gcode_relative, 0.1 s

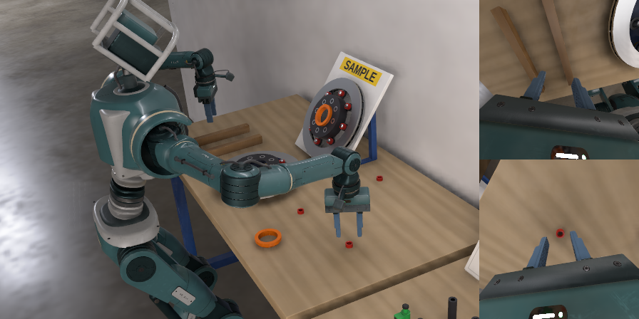R 422 -477 51, 0 0 -100, -86 50 0, 42. L 328 268 147, 1 0 -100, -52 -85 0, 52. Base. Camera -235 -1625 968, 29 84 -45, 92 -38 -13

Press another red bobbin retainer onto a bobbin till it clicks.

G4 P0
